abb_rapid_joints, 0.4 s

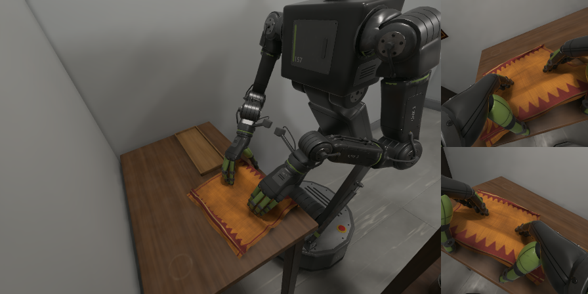R joints 14 13 -48 112 3 -74 53, 399 34 18, -3 31 -95, 99 11 1, 96, tips 15 -12 123, 21 106 124, 4 107 125, -13 108 121, -28 104 102. L joints -8 13 -9 125 12 -73 29, 394 153 18, 4 -31 -95, -99 -11 0, 96, tips 15 12 123, 21 -106 124, 4 -107 125, -13 -107 121, -28 -103 103. Torso joints 450. Base. Camera 652 504 549, -29 -75 -60, -88 45 -14
T_ROB_R: MoveAbsJ [14.4,12.6,-47.9,112.1,3.2,-74.1,53.0], vmax, fine, tool0;
T_ROB_R: g_MoveTo 96.0;
T_ROB_R: Set_thumb [14.8,-11.9,122.8];
T_ROB_R: Set_index [20.9,106.0,124.0];
T_ROB_R: Set_middle [4.2,106.9,125.0];
T_ROB_R: Set_ring [-12.8,108.3,121.2];
T_ROB_R: Set_little [-27.9,104.0,102.4];
T_ROB_L: MoveAbsJ [-8.3,13.4,-9.3,124.6,12.4,-72.9,28.6], vmax, fine, tool0;
T_ROB_L: g_MoveTo 96.0;
T_ROB_L: Set_thumb [14.9,11.7,122.8];
T_ROB_L: Set_index [20.9,-105.9,123.9];
T_ROB_L: Set_middle [4.4,-106.6,125.0];
T_ROB_L: Set_ring [-12.9,-107.5,121.0];
T_ROB_L: Set_little [-27.6,-103.2,102.9];
Set_torso [450.3];
Set_base [0.0,0.0,0.0];

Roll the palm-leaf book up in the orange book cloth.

T_ROB_R: MoveAbsJ [13.0,13.1,-48.3,113.8,2.5,-74.7,53.4], vmax, fine, tool0;
T_ROB_R: Set_thumb [14.8,-12.3,123.5];
T_ROB_R: Set_index [20.9,106.1,124.0];
T_ROB_R: Set_middle [4.2,105.8,125.4];
T_ROB_R: Set_ring [-12.8,105.0,122.2];
T_ROB_R: Set_little [-28.2,104.8,102.0];
T_ROB_L: MoveAbsJ [-10.4,13.4,-9.2,126.4,12.1,-72.8,28.9], vmax, fine, tool0;
T_ROB_L: Set_thumb [14.8,12.5,123.4];
T_ROB_L: Set_index [20.8,-106.1,123.9];
T_ROB_L: Set_middle [4.5,-106.7,124.9];
T_ROB_L: Set_ring [-12.7,-105.1,122.3];
T_ROB_L: Set_little [-28.0,-104.6,101.9];
